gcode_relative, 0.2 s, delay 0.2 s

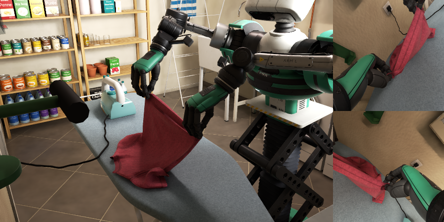R 566 -71 1072, 5 0 -100, 97 23 5, 0, tips 16 48 121, 25 57 125, 4 56 124, -12 51 122, -28 53 109. L 527 151 1022, 4 0 -100, -94 34 -3, 0, tips 14 -45 121, 18 -58 125, 4 -56 124, -12 -52 122, -28 -53 110. Base. Camera 963 750 1388, -45 -80 -38, -87 50 -2

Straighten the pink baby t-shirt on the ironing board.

T1 G91 G1 X-1.1 Y0.7 Z-1.0
T2 G91 G1 X-1.1 Y0.3 Z-0.5
